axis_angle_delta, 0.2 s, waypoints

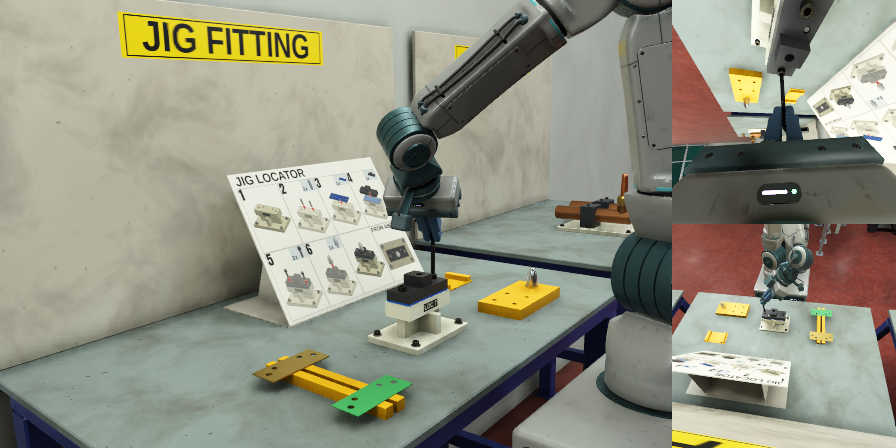R 416 25 169, 25 -63 -73, 93 37 0, 5. Camera -159 858 376, 68 -71 -18, -73 -69 -4

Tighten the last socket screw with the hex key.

position: 0.0 0.0 -0.2; rotation: 0.68 -0.16 0.72 0.1; gripper: 0.0
